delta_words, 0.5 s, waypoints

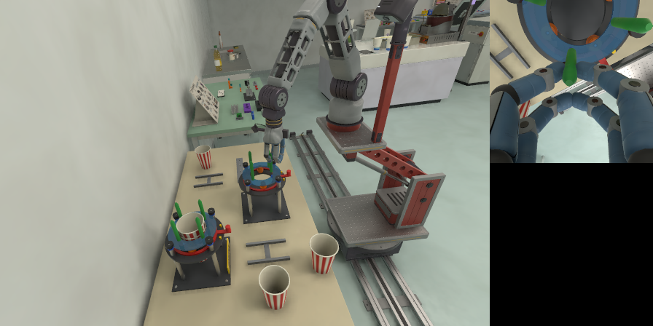R 63 541 803, -1 100 1, 44 0 90, 6, tips 19 -12 145, 18 11 145, -18 5 143, -18 -4 143. Base. Camera 830, -6 56 82, 99 11 0

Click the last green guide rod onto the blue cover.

R right 1 down 11 near 2 tipaway 0 close 6t500523487i500468481m500473483r500527482 B500500500
